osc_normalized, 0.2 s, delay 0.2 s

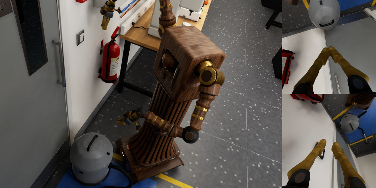R 409 -432 1247, 16 -7 -98, 11 99 -6, 19. L 438 63 850, 41 -41 -82, 71 70 0, 0. Camera 863 810 1966, -42 -59 -69, -89 41 18

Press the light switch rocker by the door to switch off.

[0.063, 0.031, -0.071, -0.066, -0.151, -0.091, 1.00, 0.000, 0.000, 0.000, 0.000, 0.000, 0.000, 1.00]
